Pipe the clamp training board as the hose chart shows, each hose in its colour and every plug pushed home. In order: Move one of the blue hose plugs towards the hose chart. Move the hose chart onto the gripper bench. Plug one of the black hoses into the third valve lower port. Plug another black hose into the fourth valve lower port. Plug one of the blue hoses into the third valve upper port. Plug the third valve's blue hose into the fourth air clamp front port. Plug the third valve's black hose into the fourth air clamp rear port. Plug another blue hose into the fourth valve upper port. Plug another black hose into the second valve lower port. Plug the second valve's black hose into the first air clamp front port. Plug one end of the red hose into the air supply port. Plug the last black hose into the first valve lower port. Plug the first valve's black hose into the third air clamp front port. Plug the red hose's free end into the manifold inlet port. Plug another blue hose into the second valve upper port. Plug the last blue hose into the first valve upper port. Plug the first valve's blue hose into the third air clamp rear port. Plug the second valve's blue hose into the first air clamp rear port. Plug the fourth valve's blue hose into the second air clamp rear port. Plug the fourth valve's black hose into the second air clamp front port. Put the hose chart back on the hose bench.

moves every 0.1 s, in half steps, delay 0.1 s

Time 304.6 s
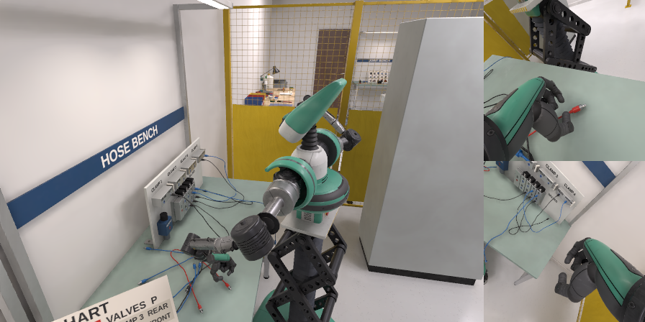C524 R572631648500600500400500509010t518529606i517565608m507544574r490541566l479539559e650630608 L482717449512598484421500439010t517471607i518435608m506456574r490460566l479461560e506627398

L512520488
L516526484501498502500
L515526486
L508526490
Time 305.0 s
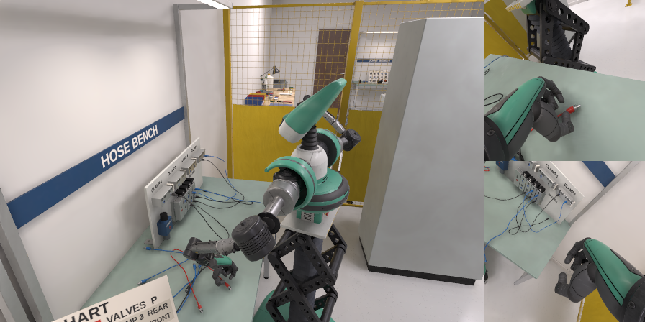C524 R572631648500600500400500509010t518529606i517565608m507544574r490541566l479539559e650630608 L485722447512598485421500438010t517471607i518435608m506456574r490460566l479461560e507627398

L502526496
L500520500
L499510503
L500504500
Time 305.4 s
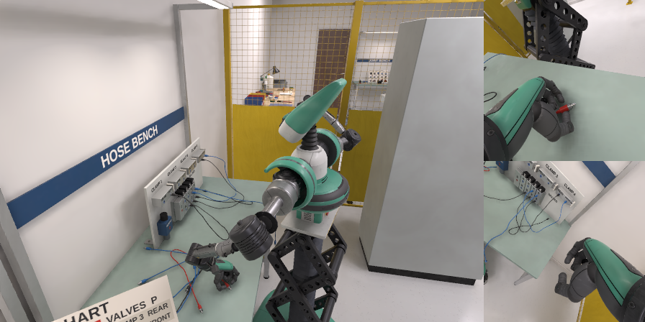C524 R572631648500600500400500509010t518529606i517565608m507544574r490541566l479539559e650630608 L485726446512598485421500438010t517471607i518435608m506456574r490460566l479461560e505628399

hold
hold
L500500500t500497500i500503500
Lt500495500i500505500
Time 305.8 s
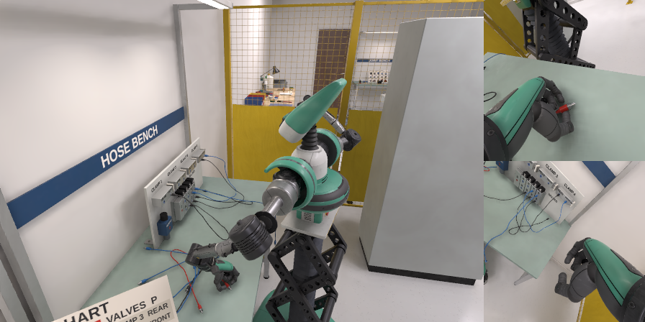C524 R572631648499600500400500509010t518529606i517565608m507544574r490541566l479539559e650630608 L485727446512598485421500438009t517470606i518436608m506456574r490460566l479461560e505628399

hold
Li501505500
L500498500i501505500
L500490500t500499500i501505500
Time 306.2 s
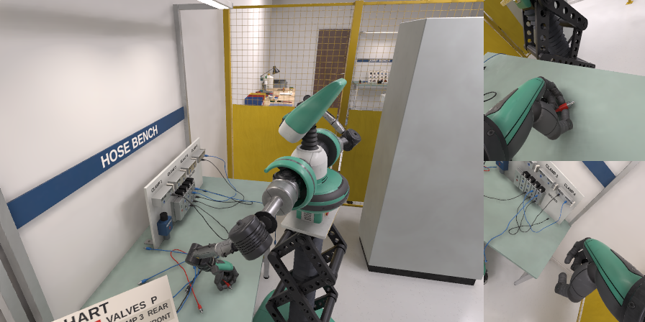C524 R572631648500600500400500509010t518529606i517565608m507544574r490541566l479539559e650630608 L485726446512598485421500438002t517466607i518441608m506456574r490460566l479461560e505628399

L500480500t500499498i500503498
L500464500t502490493i502509493m500500497r500500497l500500498
L501450502t502483489i503515489l501500497
L501438502t502482489i503516489m500500497r500500497
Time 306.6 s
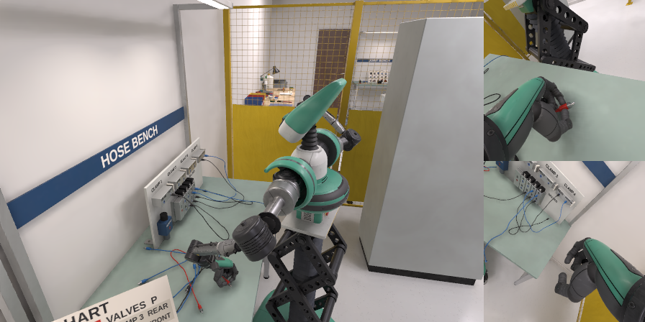C524 R572631648500600500400500509010t518529606i517565608m507544574r490541566l479539559e650630608 L485720446512598485421500438000t518465604i519443606m506456572r490460564l479461558e509627397

L501436502t502482491i503517490m500500497r500500497l501499497
L500458500m500500497r500500497
L500482500t503482490m500500497r500500497l500500498
L500498500i504518488m500500497r500500497l500500498
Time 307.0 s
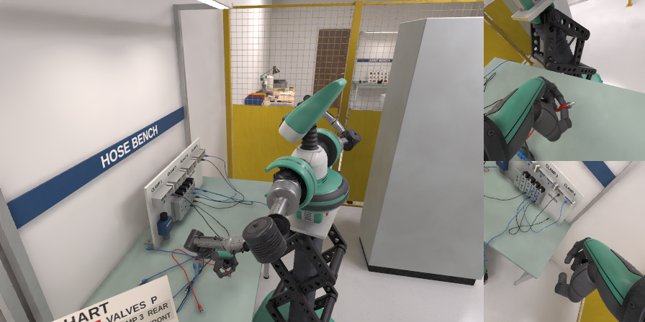C524 R572631648499600500400499509010t518529606i517565608m507544574r490541566l479539559e650630608 L485711447511598485421500438000t517464605i519444607m506456568r490460560l479460555e514626395

hold
Lm500500497r500499497l500499498
hold
Lm500500497l500499498
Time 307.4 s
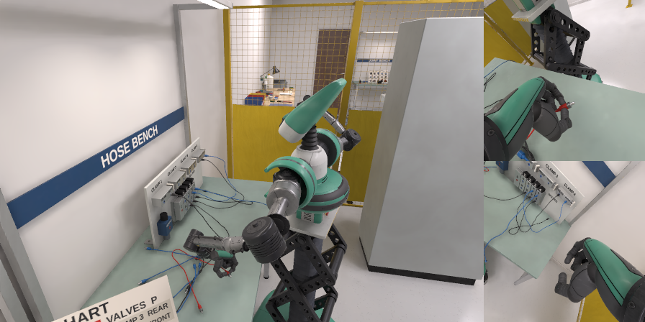C524 R572631648500600500400500509010t518529606i517565608m507544574r490541566l479539559e650630608 L485711447512598485421500438000t518464605i519444607m506456565r490459557l479459552e513626395

L502500499
Lm500499498r499499499l500499499
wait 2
L498484504501500497500r500498499
L494468506500500496500
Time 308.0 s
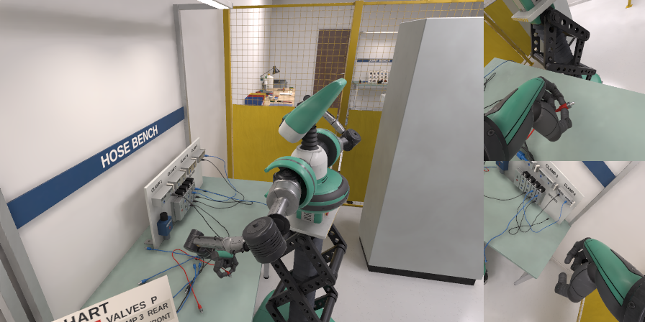C524 R572631648500600500400500509010t518529606i517565608m507544574r490541566l479539559e650630608 L486711446512598485421500438000t518464605i519444607m506455562r490458556l478458551e514626395

L489452509500500493500
L486440511501500490500
L479424515502500487500
L476412519502500485500
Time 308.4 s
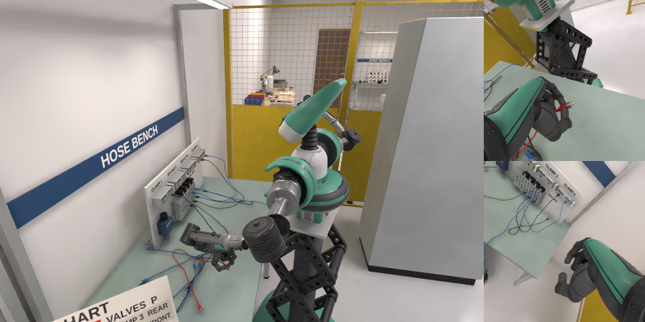C524 R572631648500600500400500509010t518529606i517565608m507544574r490541566l479539559e650630608 L483700448517597485421505438000t518464605i519444607m506455562r490457555l478458551e512626395

L477406520502500485500
L476406521501500483500
L476404521501496483500
L474404522502492485500
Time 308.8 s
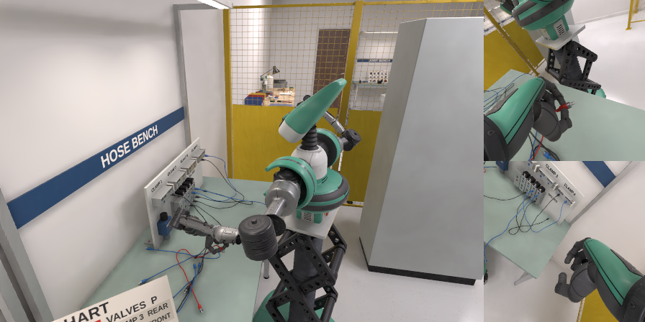C524 R572631648500600500400500509010t518529606i517565608m507544574r490541566l479539559e650630608 L479681453528595487422514438000t518464605i519444607m506455562r490457555l478458551e507625398

L474404522502484485500
L474406522502476485500
L473406521504470484500
L473406521505466485500
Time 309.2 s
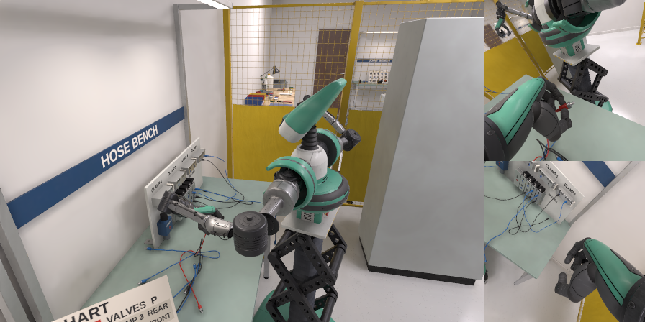C524 R572631648500600500400500509010t518529606i517565608m507544574r490541566l479539559e650630608 L474661457538592494433523430000t518464605i519444607m506455562r490457555l478458551e504624400

L476406521505462485500
L477408523508458486500
L479408519508456486500
L481406518509454488500e511504491
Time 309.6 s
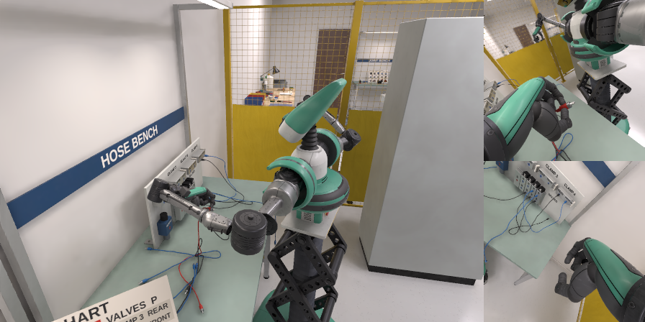C524 R572631648500600500400500509010t518529606i517565608m507544574r490541566l479539559e650630608 L469642462547588509456532416000t518464605i519444607m506455562r490457555l478458551e504623399

L482404517510454489500e513506490
L481402516512452488500e518506492
L482400513513450490500e522504489
L485404509514450492500e523506488
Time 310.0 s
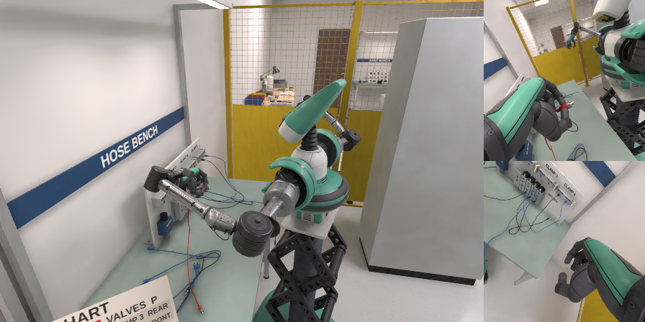C524 R572631648499600500400500509010t518529606i517565608m507544574r490541566l479539559e650631608 L465622466547583531488541409000t518464605i519444608m506455562r490457555l478458551e507624398

L486404508515450494500e525508487
L488404507516450495500e523508491
L488402507512448497500e518506492
L490402506506448499500e511502496
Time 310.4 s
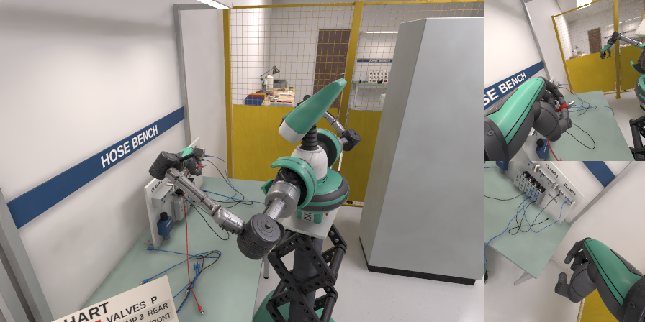C524 R572631648500600500400500509010t518529606i517565608m507544574r490541566l479539559e650630608 L462602469535577553522549416000t518464605i519444608m506455562r490457555l478458551e511626396

L491400505504446500500e500498500
L494400506503446501500e489492504
L496400505500448500500e481482511
L499400505500450500500e470474516
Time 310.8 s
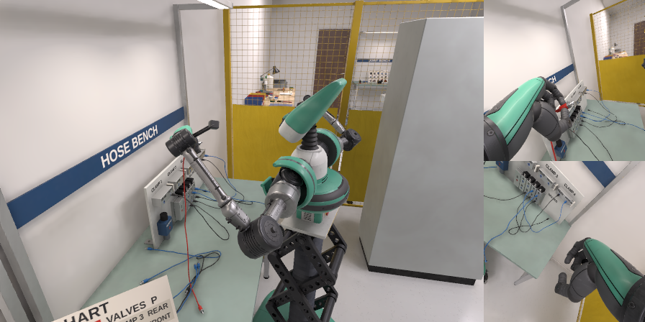C524 R572631648500600500400500509010t518529606i517565608m507544574r490541566l479539559e650630608 L459582470513576564551551430000t518464605i519444608m506455562r490457555l478458551e509623397

L500402507500450500500
L501404506500452500500
L502400503500454500500
L501400502501458502500
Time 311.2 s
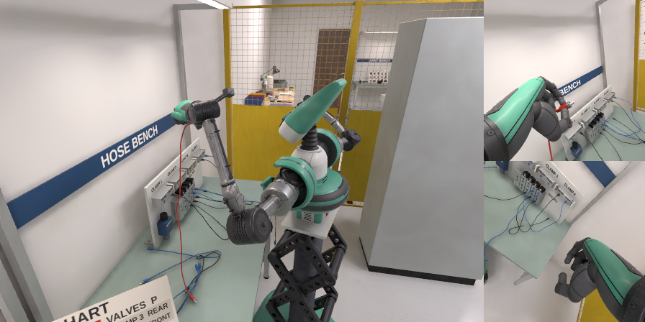C524 R572631648500600500400500509010t518529606i517565608m507544574r490541566l479539559e650630608 L458561471491576565572550452000t518464605i519444608m506455562r490457555l478458551e498615403

L502400503500460500500
L500402504500464500500e457414565
L500412504498470501500
L501424502498476501500
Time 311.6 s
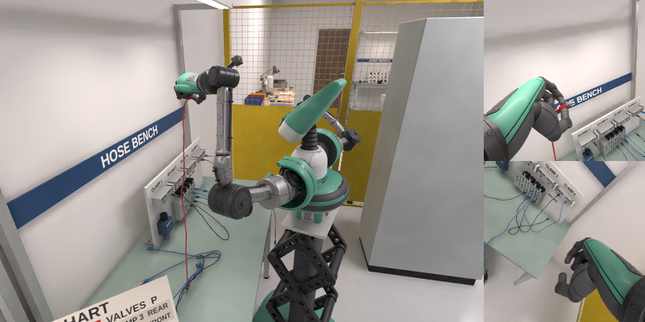C524 R571631648500600500400500509010t518529606i517565608m507544574r490541566l479539559e650630608 L458541471474575561582551473000t518464605i519444608m506455562r490457555l478458551e489599416

L498442501497484499500
L497460499497488499500
L497480499t502483490i504518486
hold
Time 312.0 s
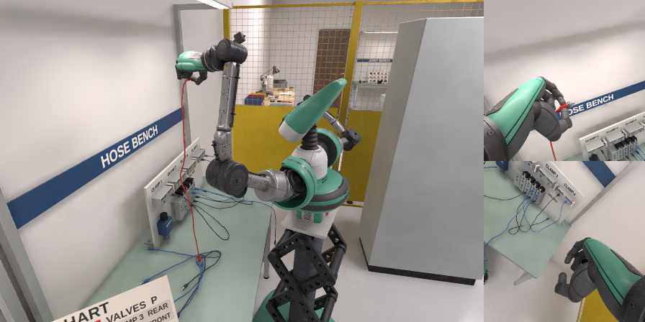C524 R572631649500600500400500509010t518529606i517565608m507544574r490541566l479539559e650630608 L457530471468575557584550481000t518464605i519444608m506455562r490457555l478458551e488590423

L498500501
hold
hold
hold
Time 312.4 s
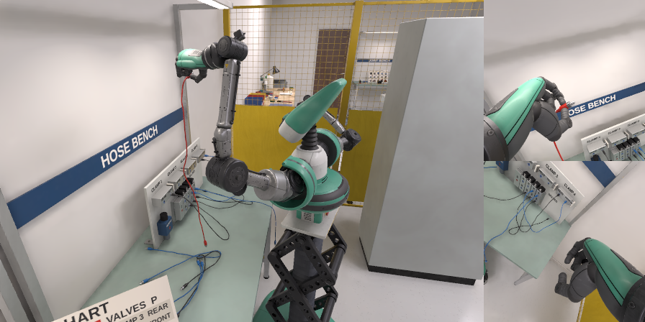C524 R572631648500600500400500509010t518529606i517565608m507544574r490541566l479539559e650630608 L457530471467575557584550482000t518464605i519444608m506455562r490457555l478458551e488590423

hold
E504500
E523499
E554497
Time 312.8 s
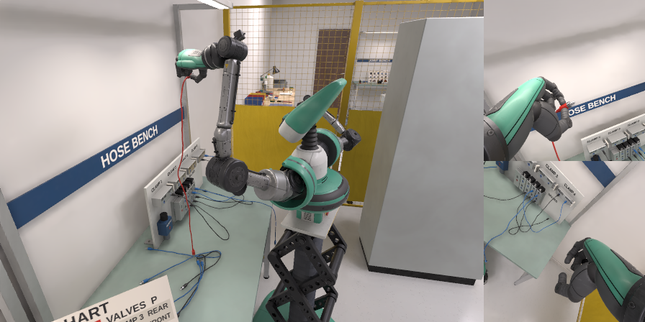C524 R572631648500600500400500509010t518529606i517565608m507544574r490541566l479539559e650630608 L457530471467576557584550481000t518464605i519444608m506455562r490457555l478458551e488590423

E589495
E617493
E629492
E623493
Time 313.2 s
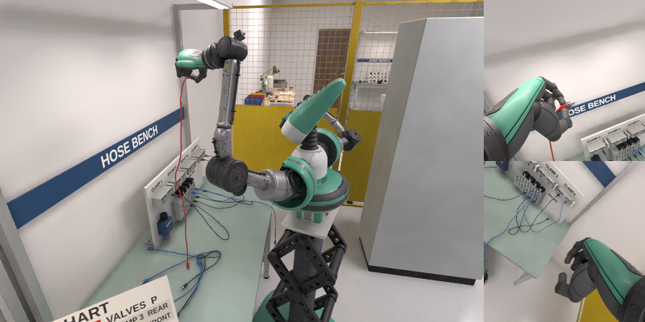C524 R572631648500600500400500509010t518529606i517565608m507544574r490541566l479539559e650630608 L457530471467576557584550481000t518464605i519444608m506455562r490457555l478458551e488590423

E599494
E563496
hold
hold
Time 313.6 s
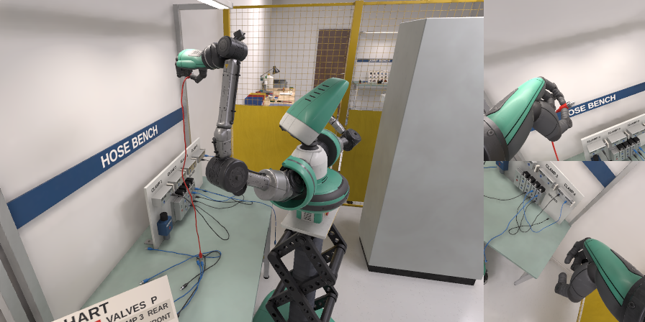C524 R572631648500600500400500509010t518529606i517565608m507544574r490541566l479539559e650630608 L457530471467576557584550481000t518464605i519444608m506455562r490457555l478458551e488590423

Lt502483491
hold
hold
hold
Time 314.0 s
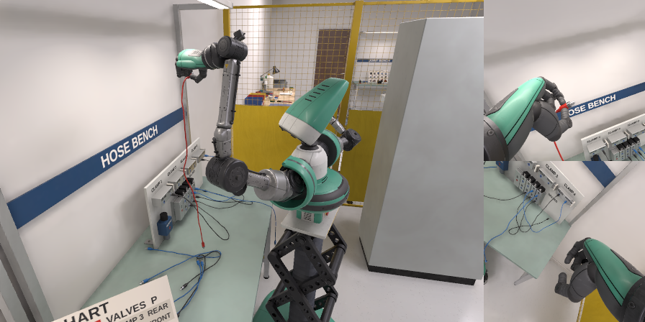C524 R572631648500600500400500509010t518529606i517565608m507544574r490541566l479539559e650630608 L457530471467576557584550481000t518464605i519444608m506455562r490457555l478458551e488590423

hold
hold
hold
hold
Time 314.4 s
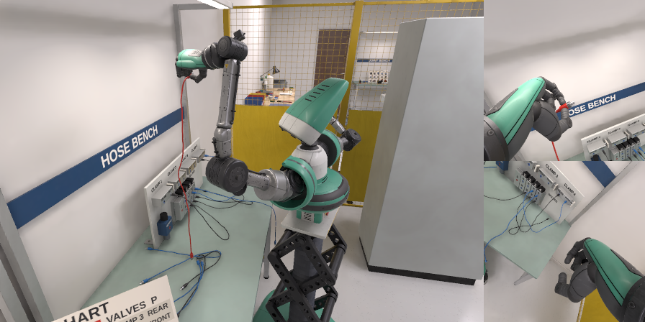C524 R572631648500600500400500509010t518529606i517565608m507544574r490541566l479539559e650630608 L457530471467576557584550481000t518464605i519444608m506455562r490457555l478458551e488590423

hold
hold
hold
L503500513
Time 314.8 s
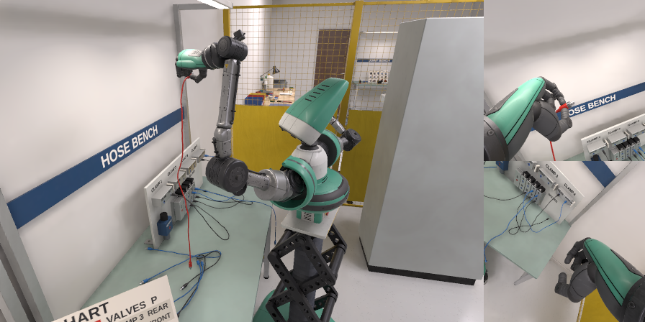C524 R572631648500600500400500509010t518529606i517565608m507544574r490541566l479539559e650630608 L457530471467576557584550481000t518464605i519444608m506455562r490457555l478458551e488590423

L507502529502502500500
L513504547507508496500
L518504560515514491500
L519504571522524485500
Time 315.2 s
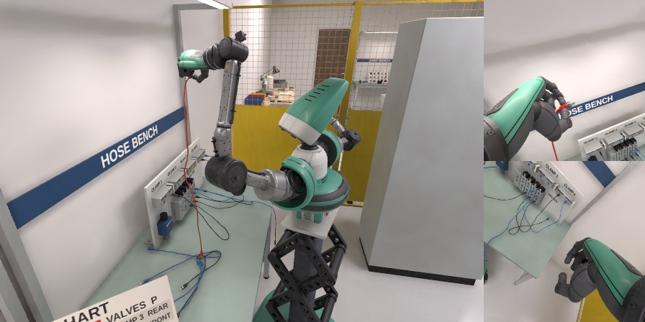C524 R572631648500600500400500509010t518529606i517565608m507544574r490541566l479539559e650630608 L459530478471574560585550480000t518464605i519444608m506455562r490457555l478458551e487590424

L521506578530534481500
L524508583533540477500e483528502
L530510586531540475500
L535512587529538474500
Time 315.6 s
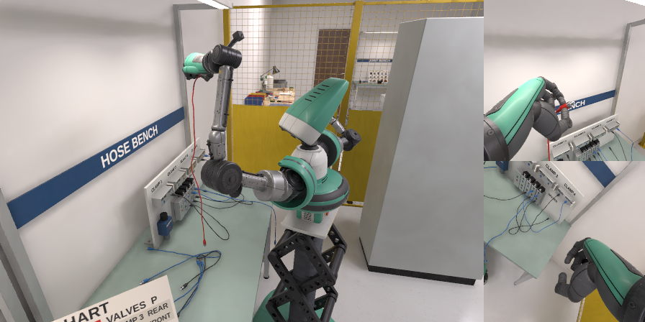C524 R572631648500600500400500509010t518529606i517565608m507544574r490541566l479539559e650630608 L465532495496563578585543470000t518464605i519444608m506455562r490457555l478458551e483595426

L539514590527538474500
L541516591525536475500
L541520591523536475500e480530515
L543522591519532476500e481526516
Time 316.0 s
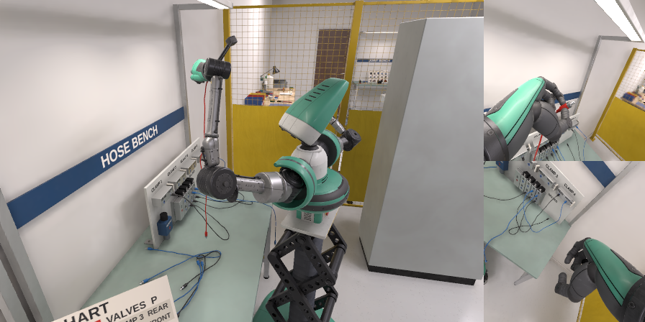C524 R572631648500600500400500509010t518529606i517565608m507544574r490541566l479539559e650630608 L474534513527546585582535455000t518464605i519444608m506455562r490457555l478458551e479601429

L545524590517530475500e482518522
L548526589512526476500
L548532587510524476500
L552540579506522475500
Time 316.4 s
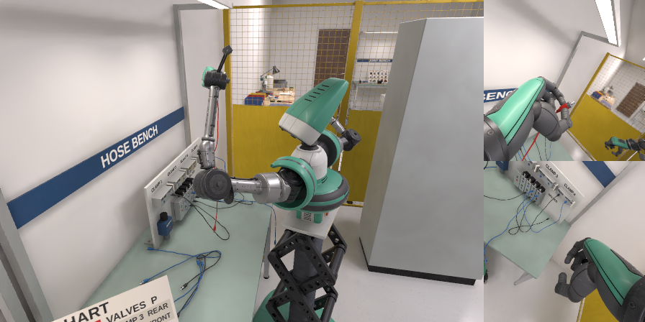C524 R572631648500600500400500509010t518529606i517565608m507544574r490541566l479539559e650630608 L484539531550531581577526442000t518464605i519444608m506455562r490457555l478458551e475605434

L554552565504520476500
L545570532502518476500
L533582494500514475500
L513584458496512474500
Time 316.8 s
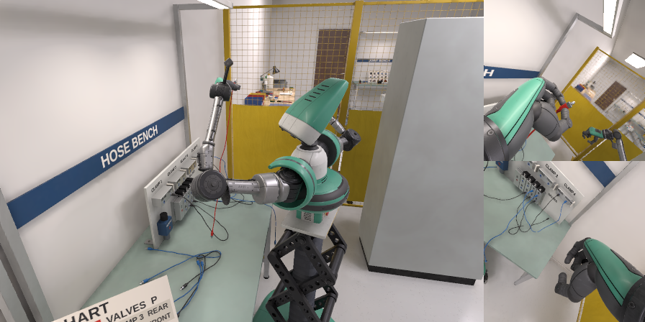C524 R572631649500600500400500509010t518529606i517565608m507544574r490541566l479539559e650630608 L494551542565519574572515432000t518464605i519444608m506455562r490457555l478458551e474613433

L496580435494510476500e550548410
L482576425491508477500i504519485
L476574424489504479500
L470574430487502478500
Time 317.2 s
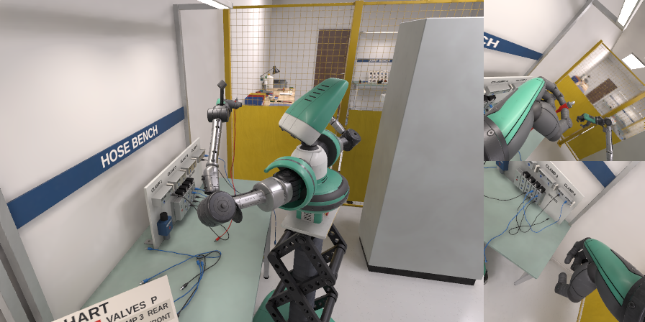C524 R572631648499600500400499509010t518529606i517565608m507544574r490541566l479539559e650630608 L494567529571509569570500428000t518464605i519444607m506455562r490457555l478458551e486621413

L466576438485500478500
L460578445483498477500
L457582452483496477500e579472458
L453588465481494477500e550492475
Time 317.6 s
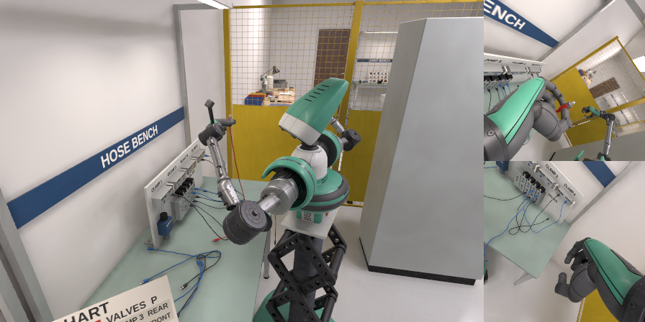C524 R572631648499600500400499509010t518529606i517565608m507544574r490541566l479539559e650630608 L486583517571504570569481430000t518464605i519444607m506455562r490457555l478458551e507615398

L451594475481490477500e533504484
L451598483480486474500e523504489
L455594489477484476500
L459596492477482476500
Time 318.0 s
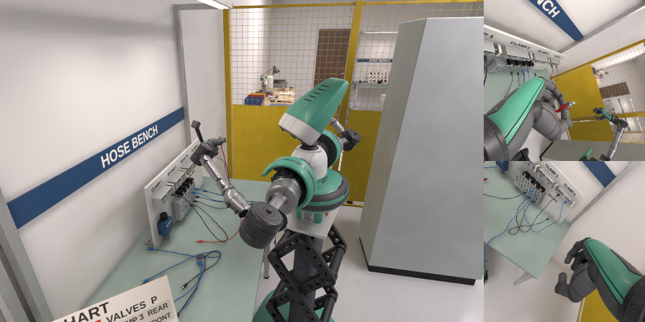C524 R572631648500600500400500509010t518529606i517565608m507544574r490541566l479539559e650630608 L476602513566501575569460440000t518464605i519444607m506455562r490457555l478458551e512615396

L460596494477480476500
L462596494477476476500
L464594495475474475500
L467594494475472475500
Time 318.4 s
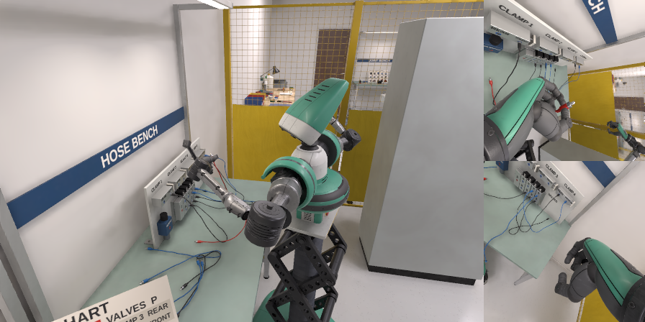C524 R572631648499600500400500509010t518529606i517565608m507544574r490541566l479539559e650630608 L468622512555503584567439458000t518464605i519444607m506455562r490457555l478458551e514612396

L470594495475470475500
L472596495475468477500
L474598496475466477500
L476598496475464477500
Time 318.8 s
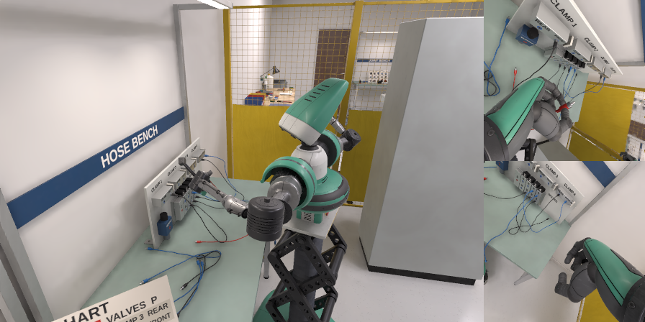C524 R572631648500600500400500509010t518529606i517565608m507544574r490541566l479539559e650630608 L461642511537509592561423483000t518464605i519444607m506455562r490457555l478458551e513608397

L477598494475462475500
L476598496475458477500
L478596497475456477500e456494526
L478596498475456477500e451516521
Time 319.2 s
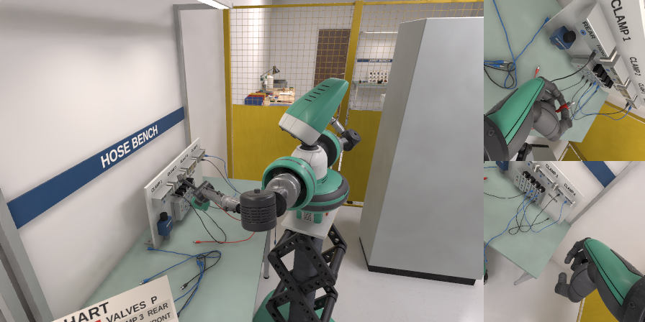C524 R572631648500600500400500509010t518529606i517565608m507544574r490541566l479539559e650630608 L456663510514521597548413512000t518464605i519444607m506455562r490457555l478458551e506605401

L474596497475454477500t502483492e449556516
L469594498476452480500
L466586497477452484500
L467574502479460486500e477652519
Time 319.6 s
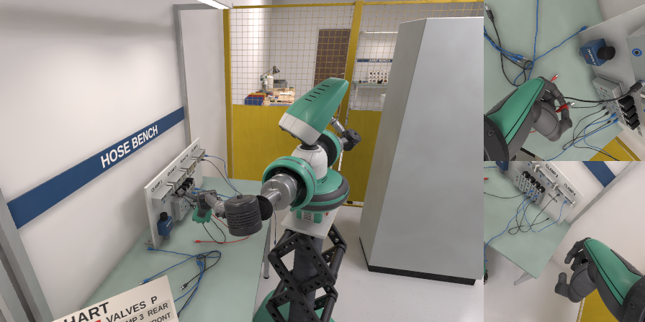C524 R572631649499600500400499509010t518529606i517565608m507544574r490541566l479539559e650630608 L450683510488537592526412538000t518464606i519444607m506455562r490457555l478458551e497622404

L468562502483466487500e497668526
L469556500486468490500e512666540
L454560503489476493500e516644551
L437564511e502604558
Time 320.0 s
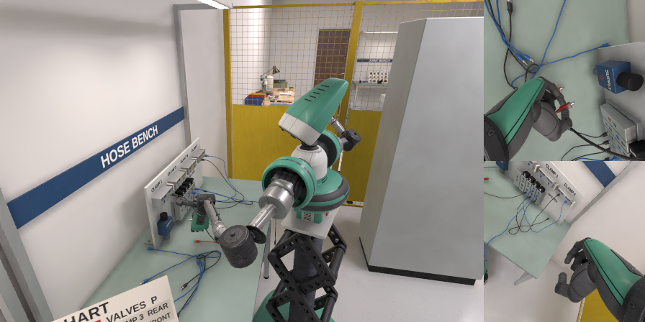C524 R572631648500600500400500509010t518529606i517565608m507544574r490541566l479539559e650630608 L442696509471548583509415552000t518464606i519444608m506455562r490457555l478458551e498653411

L428554517
L428534517
L439516513
L456508511
